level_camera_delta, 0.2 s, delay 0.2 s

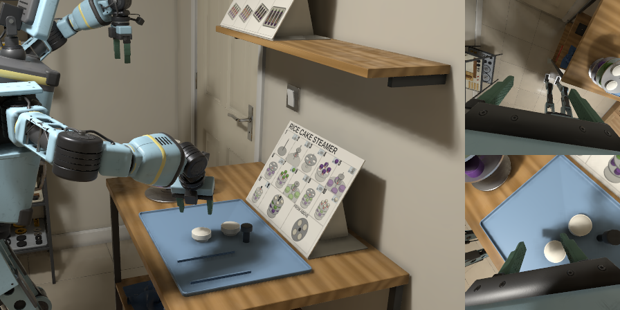R -88 637 1421, 5 87 49, 99 1 -11, 69. L -409 321 2088, 0 100 0, 48 0 -88, 110. Base. Camera 725, 1 32 95, 100 -2 0

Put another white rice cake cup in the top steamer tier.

R516523473500503500500 L500500500 B500500500
